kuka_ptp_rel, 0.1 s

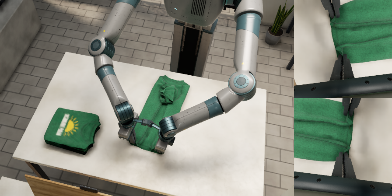R joints 60 15 -74 65 66 -79 -43, 692 -65 17, 0 12 -99, 100 0 0, 4. L joints 76 17 -106 67 89 -62 -39, 688 77 17, -1 -11 -99, -100 0 1, 4. Torso joints 809. Base. Camera 1282 241 1405, -51 -20 -84, -37 93 0

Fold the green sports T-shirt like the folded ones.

R: GRIP(3.6)
L: GRIP(1.9)
